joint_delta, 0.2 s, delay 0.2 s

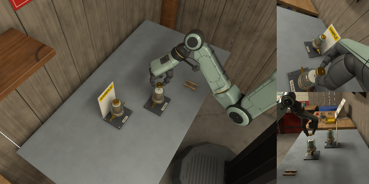R joints 30 3 126 31 -103 -41, 485 -105 172, 0 1 -100, 91 42 1, 12, tips 19 34 149, 21 77 151, 8 54 75, -13 51 68. Torso joints 766. Camera 414 503 974, 16 -55 -82, -96 -27 0

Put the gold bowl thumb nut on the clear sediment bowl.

R498499499496502499488t503512497i501488496m500500500r500500500
